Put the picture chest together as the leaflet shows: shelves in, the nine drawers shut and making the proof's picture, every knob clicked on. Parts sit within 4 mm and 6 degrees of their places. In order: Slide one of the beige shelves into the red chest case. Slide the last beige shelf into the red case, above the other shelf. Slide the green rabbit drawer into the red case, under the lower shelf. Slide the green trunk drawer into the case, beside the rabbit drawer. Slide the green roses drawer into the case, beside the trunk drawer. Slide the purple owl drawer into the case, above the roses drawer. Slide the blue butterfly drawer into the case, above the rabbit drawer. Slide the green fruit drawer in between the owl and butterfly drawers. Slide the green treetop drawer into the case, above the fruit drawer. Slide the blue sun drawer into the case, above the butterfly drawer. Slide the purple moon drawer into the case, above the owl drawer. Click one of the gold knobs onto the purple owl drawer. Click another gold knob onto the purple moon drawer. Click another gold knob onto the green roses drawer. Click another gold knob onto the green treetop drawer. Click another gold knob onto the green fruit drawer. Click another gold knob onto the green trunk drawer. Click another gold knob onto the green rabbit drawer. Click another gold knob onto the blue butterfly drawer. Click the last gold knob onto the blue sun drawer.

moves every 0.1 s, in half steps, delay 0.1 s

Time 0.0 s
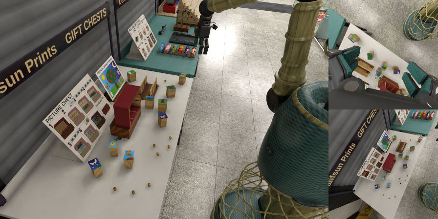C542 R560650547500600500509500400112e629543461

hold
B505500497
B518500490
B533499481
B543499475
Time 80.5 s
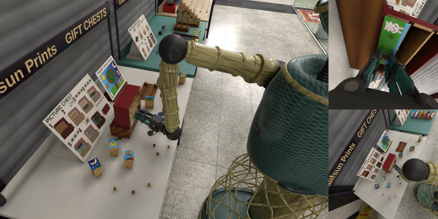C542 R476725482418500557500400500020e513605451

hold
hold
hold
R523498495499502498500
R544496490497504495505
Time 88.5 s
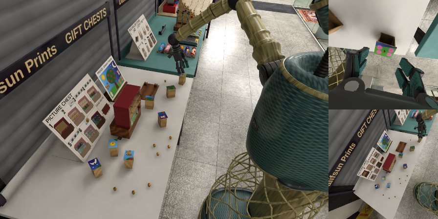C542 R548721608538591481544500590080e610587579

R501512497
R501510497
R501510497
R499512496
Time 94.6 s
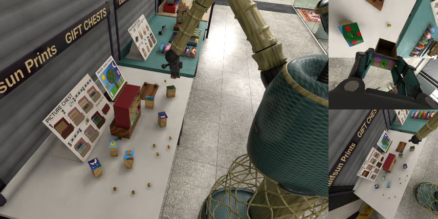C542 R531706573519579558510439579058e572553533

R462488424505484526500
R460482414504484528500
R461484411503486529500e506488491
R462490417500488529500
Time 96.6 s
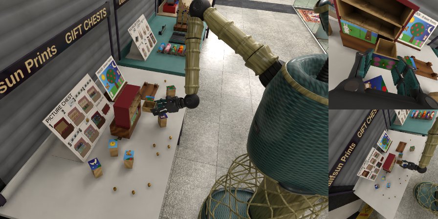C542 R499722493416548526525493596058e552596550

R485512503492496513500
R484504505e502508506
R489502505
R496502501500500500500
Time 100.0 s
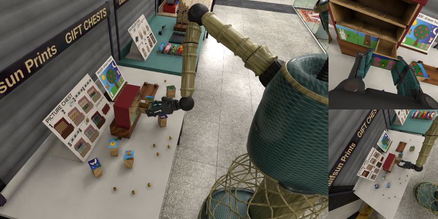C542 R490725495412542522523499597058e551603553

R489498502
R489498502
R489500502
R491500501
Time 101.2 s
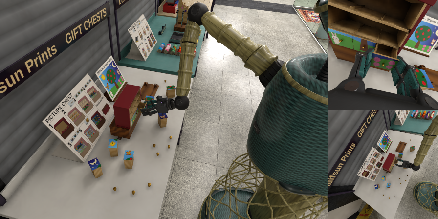C542 R483725497412542522523499597058e551603552

R488500500
R491500501
R494498502
hold
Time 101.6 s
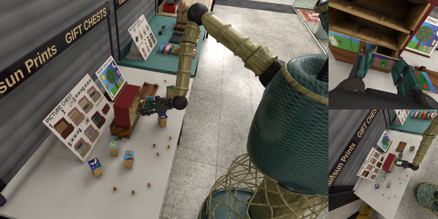C542 R481725497412542522523499597058e550602552

hold
hold
R499500498498500501515
R499500498498500501510
hold
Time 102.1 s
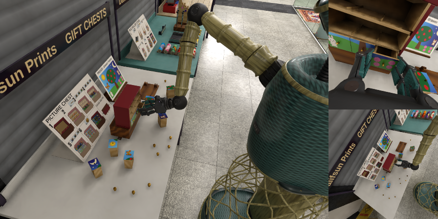C542 R480725497412542521523500597064e551603552

hold
R503498498
R506498498
R511500498
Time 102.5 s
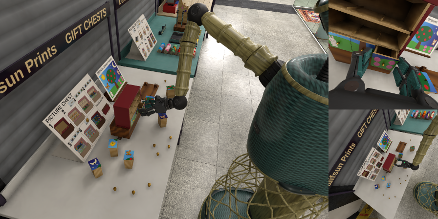C542 R481725497412542521523500597068e551603552

R511500498
R511500498
R511498498e498494497
R511500495
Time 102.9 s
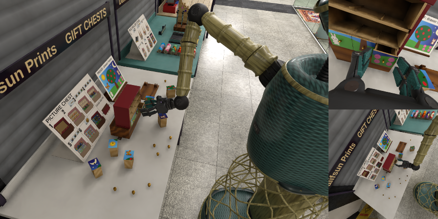C542 R483725497412542521524500597068e551603553

R511500495
R509500496
R509500496
R509500496
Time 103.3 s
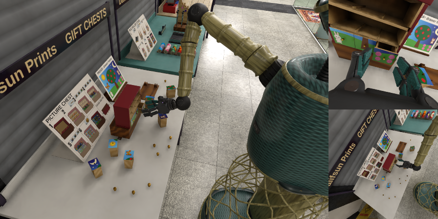C542 R485725496412542521523500597068e551603552

R511498498
R509498499
R505500497
hold
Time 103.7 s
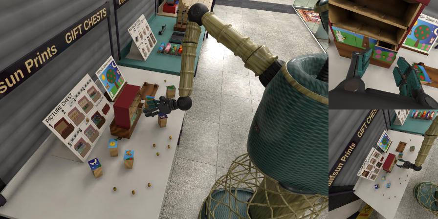C542 R487725496412542521523500597068e551603553

hold
R500498500500500500460
R500498500500500500460
R502500499500500500460
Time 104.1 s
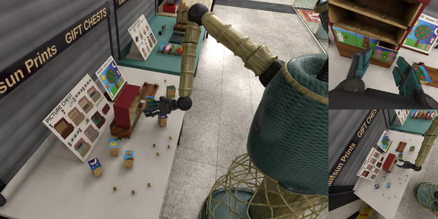C542 R487725496412542521523500597058e551603553

R502500499502500499473
hold
hold
R497500499
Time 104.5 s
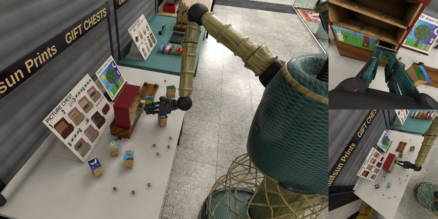C542 R487725496412542522523499597020e551603552

R493500500
R491500501
R491498501
R491498501
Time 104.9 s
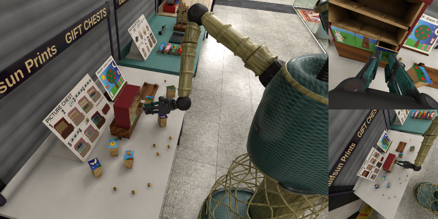C542 R486725496412542522523499597021e551603552

R491498501
R491500504
R491500504
R491498501
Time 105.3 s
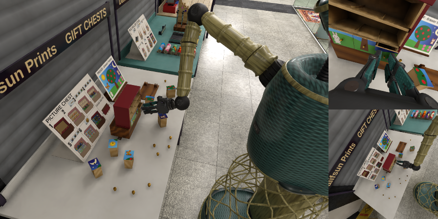C542 R484725497412542522524499597020e551603552

R491498501
R491498501
R491500501
R491500501
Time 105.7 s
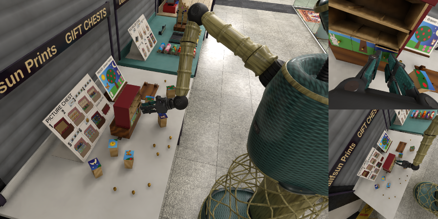C542 R482725497412542522523499597021e551602552

R491500501
R491498501
R491498501
R500500500
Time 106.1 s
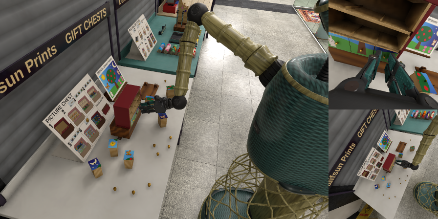C542 R480725498412542522524499597021e551602552

R502500499
hold
hold
hold
R499498498
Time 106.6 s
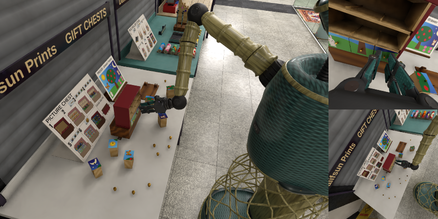C542 R480725498412542522523499597020e551603552

hold
R518498495499498498500
R544498488499498498514
R566486483498494489500e526478514
R574472482497488478525
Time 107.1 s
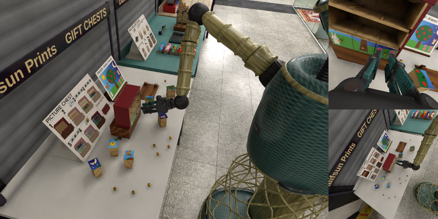C542 R485725497412543521523500597023e552603554

R566466483496484472500
R551470483496482469512e556412501
R536480486497480466500
R526488488499480465510
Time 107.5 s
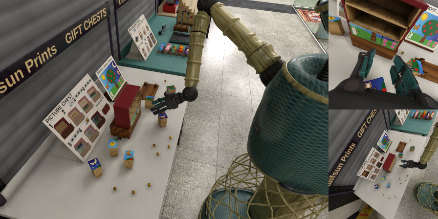C542 R499719493420560510511499599058e563588556

R522494490500480467500
R519498492502480467506
R516500495502480467500e486414416
R513502494504482466500
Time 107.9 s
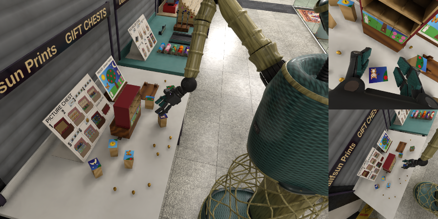C542 R504718491437577499495498600074e568571549

R511504495506482465500
R511506498507482464500
R510506501507484464500
R508506502510486465500
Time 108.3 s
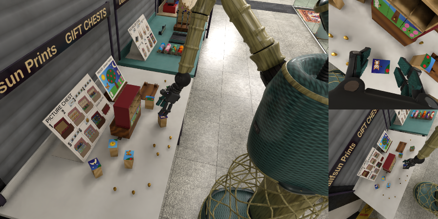C542 R507719490458591494481497598074e561555525

R507506503510486465500
R504504502509488463500
R504504502507490467500
R502504503507492474500
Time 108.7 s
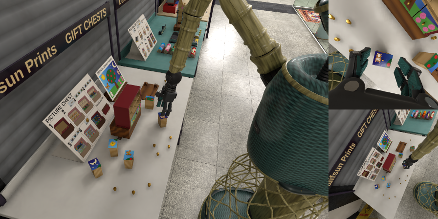C542 R509721491484599497470498595074e550547491

R502508503505496482500
R501512502504498488500
R500508500500498493500
R500502500501498497500
